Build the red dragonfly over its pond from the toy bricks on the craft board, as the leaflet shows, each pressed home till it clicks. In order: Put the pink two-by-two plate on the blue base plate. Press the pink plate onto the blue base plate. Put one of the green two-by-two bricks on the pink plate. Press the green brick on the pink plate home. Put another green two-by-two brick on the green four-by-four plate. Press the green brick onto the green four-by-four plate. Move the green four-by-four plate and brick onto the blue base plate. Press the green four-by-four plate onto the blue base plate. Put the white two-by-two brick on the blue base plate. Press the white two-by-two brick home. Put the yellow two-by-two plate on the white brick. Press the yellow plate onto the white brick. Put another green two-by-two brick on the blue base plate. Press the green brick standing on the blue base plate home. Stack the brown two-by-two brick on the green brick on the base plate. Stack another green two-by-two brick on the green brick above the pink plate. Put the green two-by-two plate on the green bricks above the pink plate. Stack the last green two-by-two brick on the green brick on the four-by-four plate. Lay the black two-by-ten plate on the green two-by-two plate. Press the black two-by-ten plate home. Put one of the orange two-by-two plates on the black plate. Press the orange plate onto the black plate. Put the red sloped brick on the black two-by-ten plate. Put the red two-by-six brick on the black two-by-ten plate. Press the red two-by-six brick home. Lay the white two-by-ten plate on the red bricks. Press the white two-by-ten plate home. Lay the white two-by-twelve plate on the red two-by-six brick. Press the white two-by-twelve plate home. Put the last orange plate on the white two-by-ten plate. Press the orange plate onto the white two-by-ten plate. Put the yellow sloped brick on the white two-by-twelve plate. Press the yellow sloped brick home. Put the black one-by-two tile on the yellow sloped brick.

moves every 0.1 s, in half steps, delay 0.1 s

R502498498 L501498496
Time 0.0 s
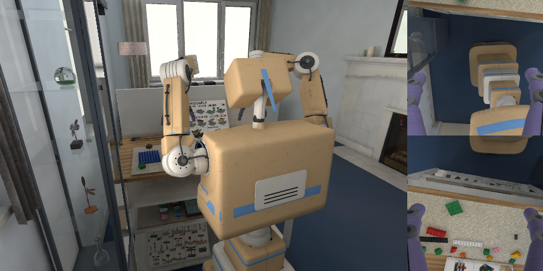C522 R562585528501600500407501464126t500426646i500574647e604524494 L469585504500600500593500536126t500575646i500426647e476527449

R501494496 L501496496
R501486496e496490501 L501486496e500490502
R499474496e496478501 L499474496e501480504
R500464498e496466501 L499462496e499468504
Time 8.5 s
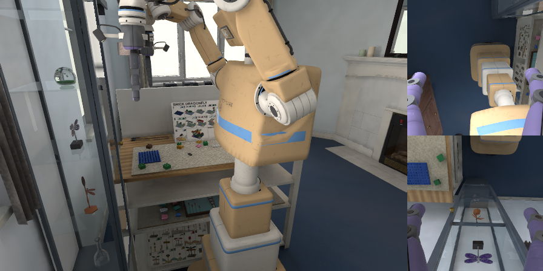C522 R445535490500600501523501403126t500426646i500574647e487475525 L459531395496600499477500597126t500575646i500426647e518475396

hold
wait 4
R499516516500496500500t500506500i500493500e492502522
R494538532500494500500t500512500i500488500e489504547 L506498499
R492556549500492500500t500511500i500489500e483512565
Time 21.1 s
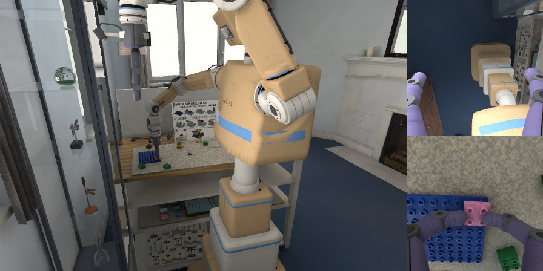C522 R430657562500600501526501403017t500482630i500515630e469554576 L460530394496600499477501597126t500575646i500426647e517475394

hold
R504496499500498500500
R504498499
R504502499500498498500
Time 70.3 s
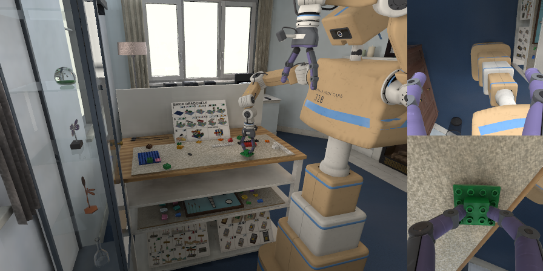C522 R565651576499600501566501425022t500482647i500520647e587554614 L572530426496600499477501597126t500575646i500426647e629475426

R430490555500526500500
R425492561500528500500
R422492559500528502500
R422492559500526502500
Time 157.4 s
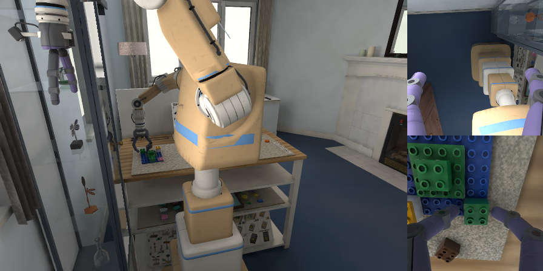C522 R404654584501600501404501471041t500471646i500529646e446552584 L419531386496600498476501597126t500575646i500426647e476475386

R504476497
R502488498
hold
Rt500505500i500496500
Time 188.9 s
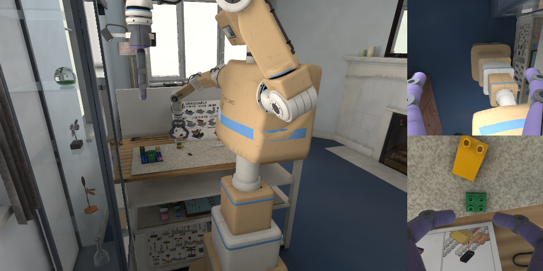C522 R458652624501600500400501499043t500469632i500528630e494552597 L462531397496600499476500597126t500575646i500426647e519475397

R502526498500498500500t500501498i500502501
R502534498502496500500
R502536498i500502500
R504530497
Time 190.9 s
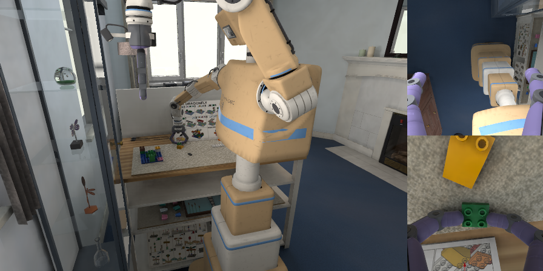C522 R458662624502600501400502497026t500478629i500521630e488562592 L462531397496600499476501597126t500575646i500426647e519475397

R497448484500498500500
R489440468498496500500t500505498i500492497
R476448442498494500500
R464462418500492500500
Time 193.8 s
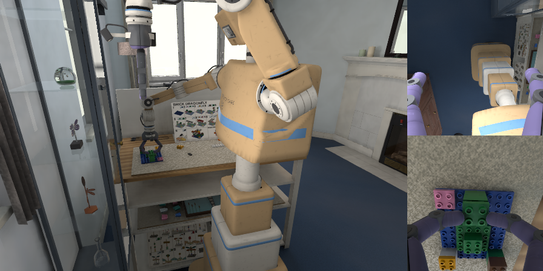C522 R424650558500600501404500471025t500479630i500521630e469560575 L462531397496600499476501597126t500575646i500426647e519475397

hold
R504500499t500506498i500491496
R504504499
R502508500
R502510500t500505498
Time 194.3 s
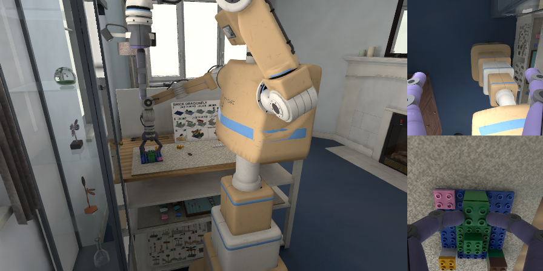C522 R424650558499600500404500471025t500479630i500521630e469560575 L462530397496600499476500597126t500575646i500426647e519475397

R504512499
R504512499
hold
hold
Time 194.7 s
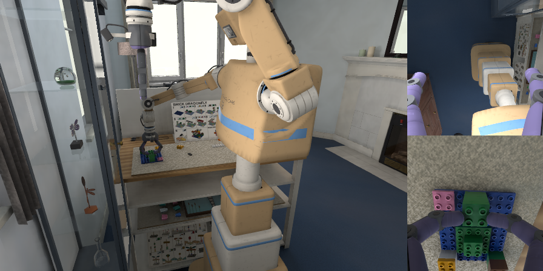C522 R424651558499600501404500471026t500479628i500521629e469561574 L463531397496600499476500597126t500575646i500426647e519475397

R504500499t500507499i500488496
R504496499t500507498
R504496499t500502499i500496499
R504496499t500498499i500501499
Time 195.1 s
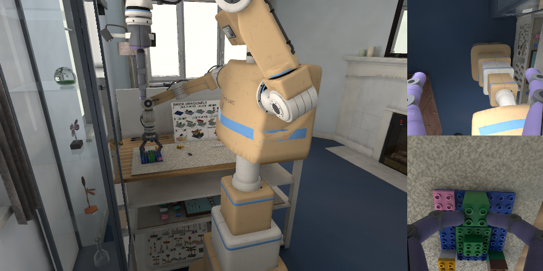C522 R424651558500600501404500471026t500479629i500521630e469561574 L462531397496600498476501597126t500575646i500426647e519475397

Rt500496500i500503500
Rt500494501i500506500
Rt500494501i500507501
hold
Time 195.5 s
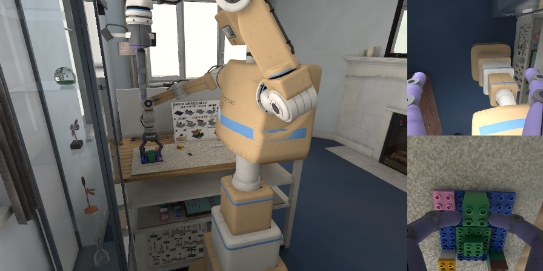C522 R424651558500600501404500471034t500474629i500525630e469561574 L462530397496600498476501597126t500575646i500426647e519475397

hold
Rt500499500
hold
R502494500
R504484497
R504474497
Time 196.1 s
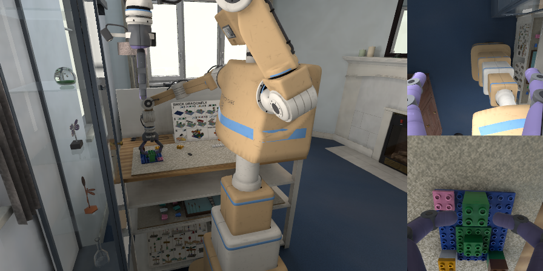C522 R424651558500600501404500471041t500471629i500529630e469560574 L462531397496600499476501597126t500575646i500426647e519475397

R504464499t500500501
R504460499
R504472497
hold
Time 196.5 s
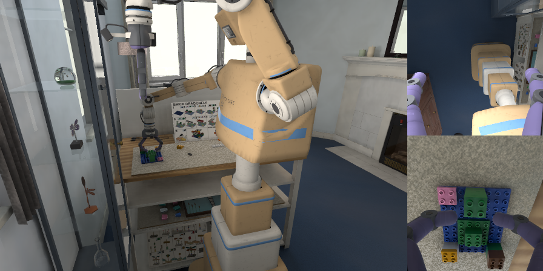C522 R424645558499600501404500471041t500471630i500529630e469558576 L462531397496600499476501597126t500575646i500426647e519475397

R504496497
hold
Rt500499500i500501501
Rt500495505i500506506
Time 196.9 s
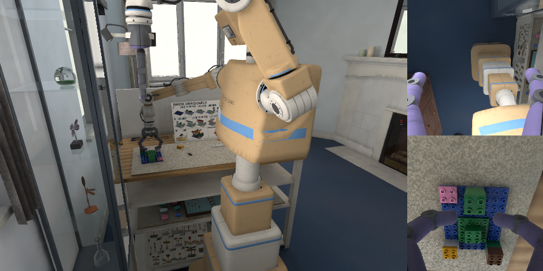C522 R424644558500600501404500471041t500471630i500529630e469557577 L462531397496600499476501597126t500575646i500426647e519475397

Rt500484512i500519514
Rt500469516i500534516
Rt500463510i500537509
Rt500473503
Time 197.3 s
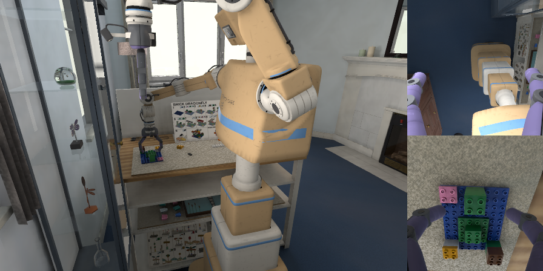C522 R424644558500600501404500471093t500446646i500556647e469557577 L462531397496600499476501597126t500575646i500426647e519475397

Rt500486499i500512499
hold
hold
R512476508t500505500i500493500e505480513
R524460517500498500500t500513500i500487500
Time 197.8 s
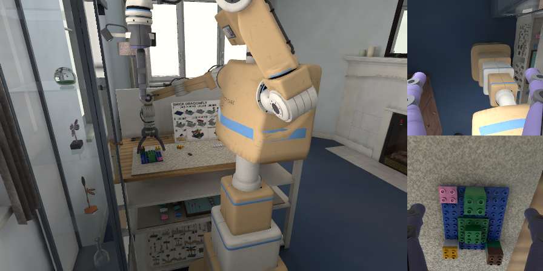C522 R424644558500600501404500471126t500426646i500574646e469557576 L462531397496600499476501597126t500575646i500426647e519475397

R548466535500494500500i500488500
R570486553500490500500t500509500i500489500
R585500566498490500500t500506500i500488500
R592506571498488500500t500505500i500488500
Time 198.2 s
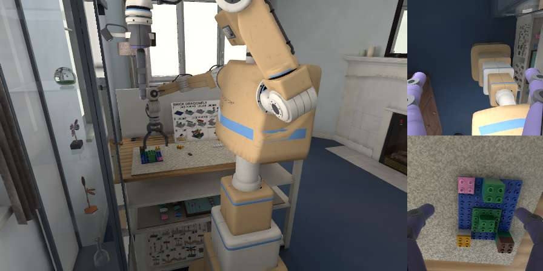C522 R432638565499600501406499467105t500439646i500560647e477552586 L462530397496600499476500597126t500575646i500426647e519475398

R594508568500488498500t500505500i500488500
R596508568500486498500t500507500i500488500
R594506568500488498500t500508500i500488500
R592506571500488500500t500508500i500488500
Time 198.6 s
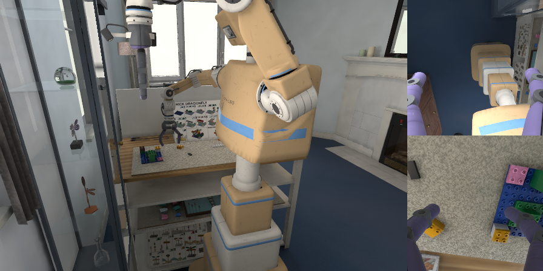C522 R451641580499600501409500459083t500446647i500546647e494546598 L462531397496600499476500597126t500575646i500426647e519475397

R592506569500488500500t500508500i500488500
R592508571500486500500t500508500i500495500
R595508572498486498500t500508500i500495500
R595506574500488500500t500510500
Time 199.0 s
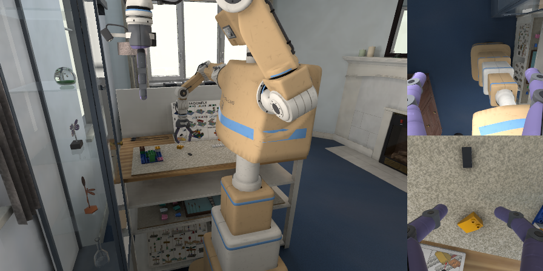C522 R470643595500600501413500451059t500457647i500533647e507536604 L462531397496600499476500597126t500575646i500426647e519475397

R595506572500488500500t500500499e546466505
R596506570500488500500t500507498i500488497
R594508570500488500500t500505500i500499500
R595508572500488500500t500505500
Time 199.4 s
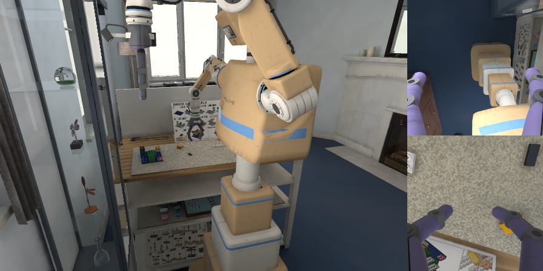C522 R489645610500600500418500443048t500463646i500528646e517528605 L462531397496600499476500597126t500575646i500426647e519475397

R592508571500488500500i500502500
R590506569500488500500t500501500i500503500
R580506561500488500500
R570506553502490500500t500501500
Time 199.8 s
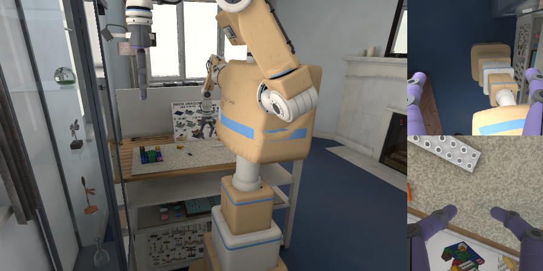C522 R508647625500600500423500436043t500468646i500528646e519527605 L462531397496600499476500597126t500575646i500426647e519475397

R556504542502492502500
R541502530502494502500
R524498517
hold
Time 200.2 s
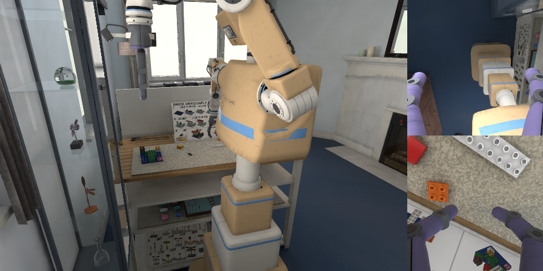C522 R520649635500600500427500431044t500469646i500530646e519530605 L462531397496600499476500597126t500575646i500426647e519475397

R504496497500500500500
hold
hold
B493500500
B479500500
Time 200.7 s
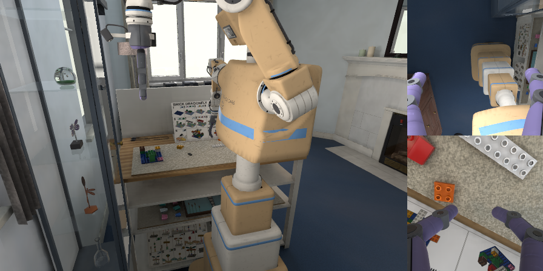C522 R521649636500600500428500431044t500469646i500530646e519531605 L462531397496600499476500597126t500575646i500426647e519475397

B464500500
R511498502 B452501500
B443501500
B438501500
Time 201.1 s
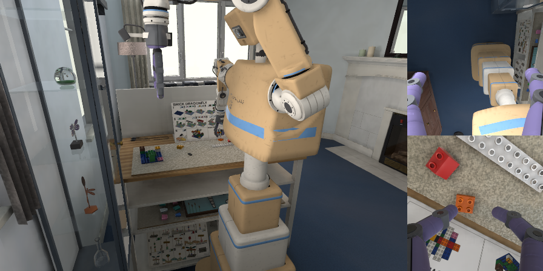C522 R534649639500600500428501431044t500469646i500530646e532531608 L475530400496600498476501597126t500575646i500426647e533475400

B440500499
B444500499
B453501500
B465501500
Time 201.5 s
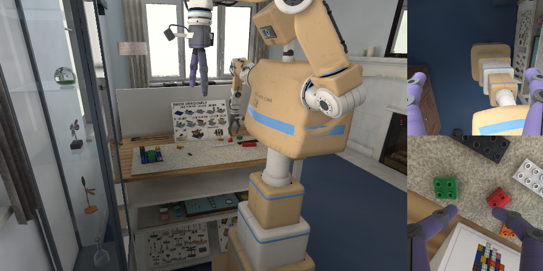C522 R558649644500600500428500431044t500469646i500530646e556531614 L500530406496600499476500597126t500575646i500426647e555475406

B480500500
hold
hold
hold
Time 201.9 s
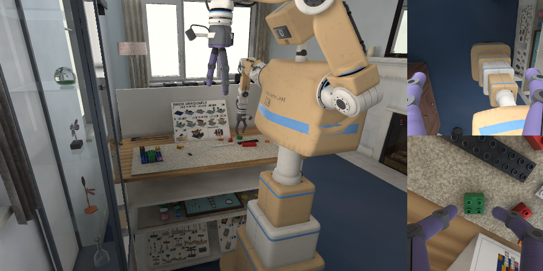C522 R568649647500600500428500431044t500469646i500530646e565531616 L510530408496600499476500597126t500575646i500426647e565476408

hold
hold
hold
hold
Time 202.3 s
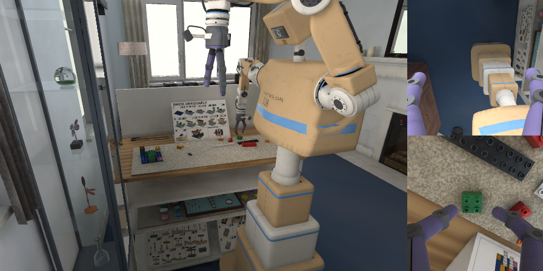C522 R567649646500600500428501431044t500469646i500530646e565531616 L509531408496600498476501597126t500575646i500426647e565475408

hold
hold
hold
R505514503
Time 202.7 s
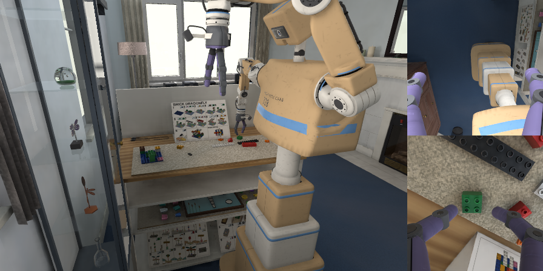C522 R567649646500600500428501431044t500469646i500530646e565531616 L508531408496600499476501597126t500575646i500426647e565475408

R506532507502498500500
R502536508
R501530504
R504518497
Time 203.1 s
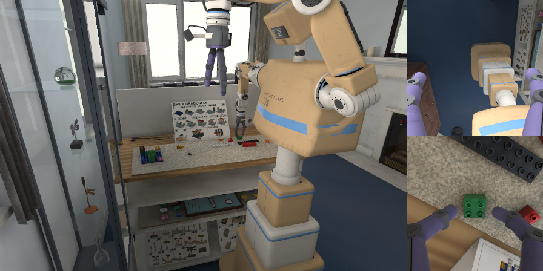C522 R567654648501600501428501430044t500469646i500530646e561538616 L508531408496600499476500597126t500575646i500426647e565475408

R503504495500500500500
hold
Rt500505500i500495500
Rt500511500i500489500
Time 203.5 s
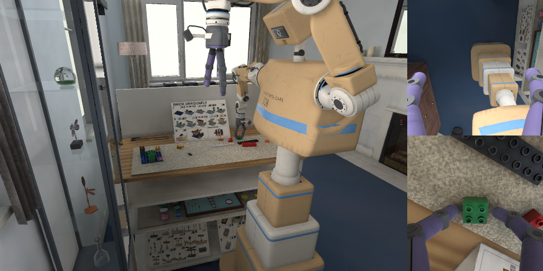C522 R567657648501600501428501430044t500469646i500530646e557542615 L508531408496600499476500597126t500575646i500426647e565475408

Rt500511500i500489500
Rt500512500i500489500
Rt500503499i500495499
Rt500512495i500481492
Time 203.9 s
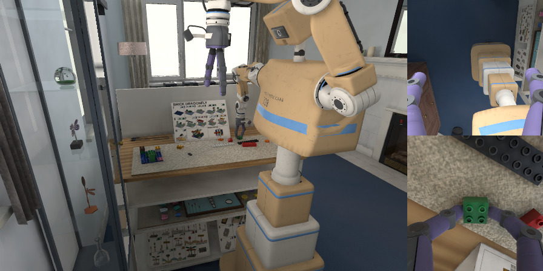C522 R567657648501600501428501430027t500479647i500523647e557542615 L508531408496600499476500597126t500575646i500426647e565475408

Rt500520490i500468484
Rt500524489i500466483
R504494497t500525489i500465483
R501478496
R494460493e521452504 Le497502505
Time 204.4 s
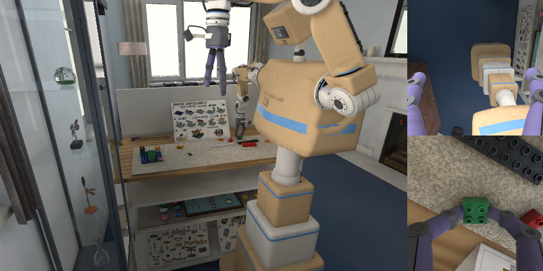C522 R567657648501600501428501430025t500479646i500521646e557542615 L508531408496600498476501597126t500575646i500426647e565475408

R472454481500504500500
R448460468500508500500
R423472453500510500500
R413484445498512500500
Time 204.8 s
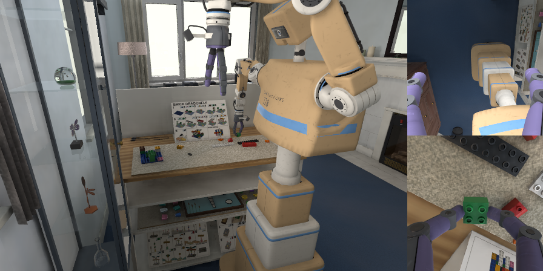C522 R562649644501600501426501433025t500479646i500521646e562530616 L509531408496600498476501597126t500575646i500426647e565475408

R406492442498512500500
R404494442500514500500
R402494441500514500500
R402492441500514500500
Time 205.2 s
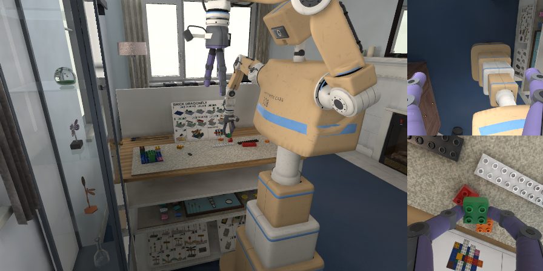C522 R542647633501600501421501439025t500479646i500521646e561528615 L508531408496600498476501597126t500575646i500426647e565475408

R402494441500514500500
R404494440500514500500
R407494444500514500500
R404494442500514500500
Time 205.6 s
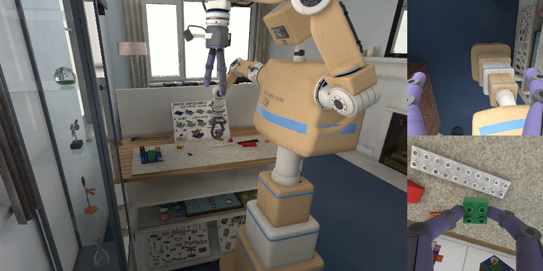C522 R522647621501600501415501448025t500479646i500521646e555534615 L508531408496600498476501597126t500575646i500426647e565475408

R404494442500514500500
R402492441500514500500
R404492442500514500500
R404492440500514500500
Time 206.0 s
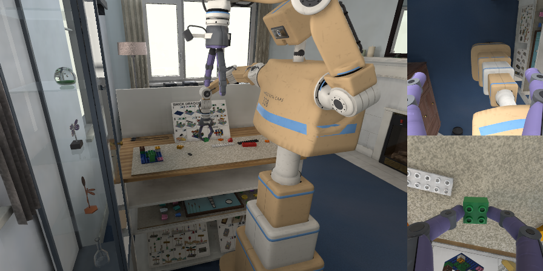C522 R501646609501600501410501457025t500479646i500521646e544545611 L508531408496600498476501597126t500575646i500426647e565475408

R406492442500514500500e415538444
R409492443502512500500e413528434
R416492450502510502500e421520433
R431494455502510502500
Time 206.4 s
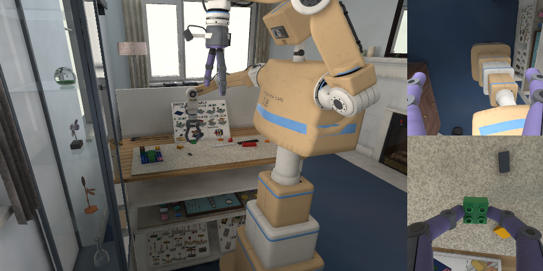C522 R481645598501600500406501466025t500479646i500521646e527553600 L508531408496600498476501597126t500575646i500426647e565475408

R446494464502508502500
R462496473502506502500
R480496484
R495496495500502500500
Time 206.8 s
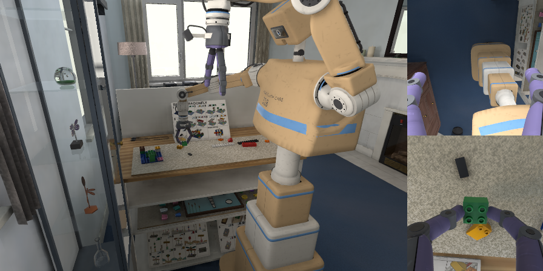C522 R469644590501600500404501471025t500479646i500521646e516556589 L508531408496600499476501597126t500575646i500426647e565475408

hold
hold
hold
B504500500
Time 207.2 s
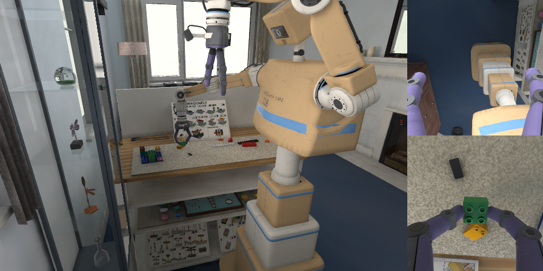C522 R467645589502600500404502472025t500479646i500521646e515556587 L508530408496600498476501597126t500575646i500426647e565475408

B510500500
B517500500
B524500500
B530500500
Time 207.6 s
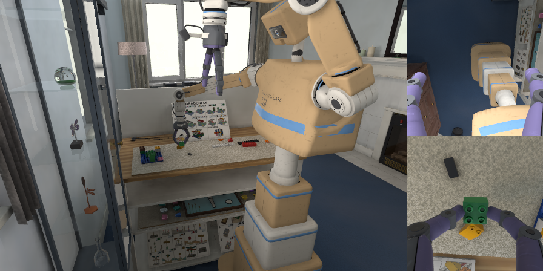C522 R464644589501600500404501472025t500479646i500521646e511556586 L505530407496600498476500597126t500575646i500426647e561475407

B535499500
B540499500
B542500500
B543500500
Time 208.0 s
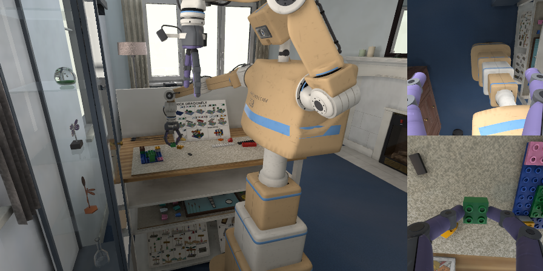C522 R450645585501600500404501472025t500479646i500521646e497556583 L491531404496600499476501597126t500575646i500426647e547475404

B543500500
B543499500
B540499499
B536500499
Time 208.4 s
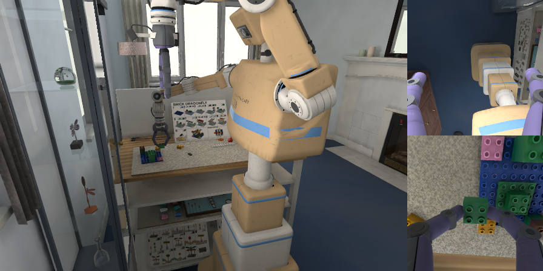C522 R433644581501600500404501472025t500479646i500521646e480556579 L474531400496600499476500597126t500575646i500426647e530475400

B531500500
B525500500
B517500500
B510500500
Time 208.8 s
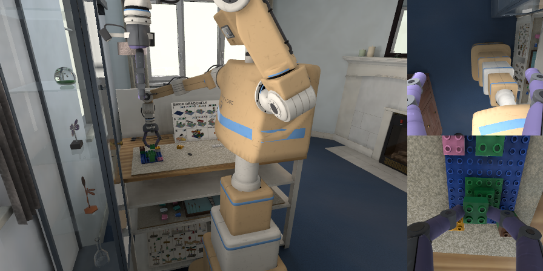C522 R420645579502600500404502472025t500479646i500521646e468556577 L460531397496600499477501597126t500575646i500426647e518475397

hold
hold
hold
R503496495
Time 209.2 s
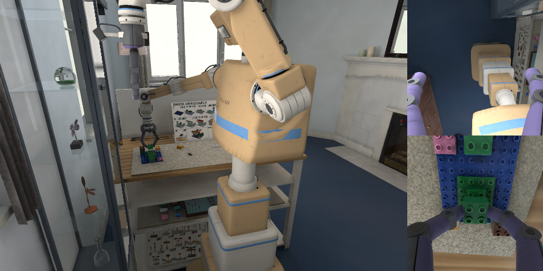C522 R418644578501600500404501472025t500479646i500521646e465556576 L459530397496600498477501597126t500575646i500426647e516475396

hold
hold
hold
hold
